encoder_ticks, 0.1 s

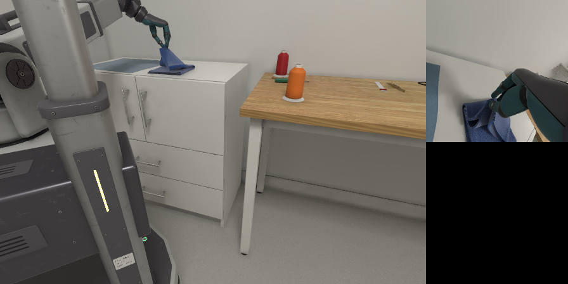R joints 35 105 144 -41 -77 53, 549 -498 908, -5 -21 -98, 0 -98 21, 2, tips 16 39 123, 21 58 122, 3 52 124, -13 48 120, -27 50 106. Torso joints 422. Camera -556 -218 1013, 79 -37 -49, -43 -90 -1
2446,3239,144,1576,1172,2657,2,16,39,123,21,58,122,3,52,124,-13,48,120,-27,50,106,422

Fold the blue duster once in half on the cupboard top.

2473,3247,167,1657,1208,2562,0,15,43,122,21,54,121,4,48,123,-13,49,120,-27,50,106,422
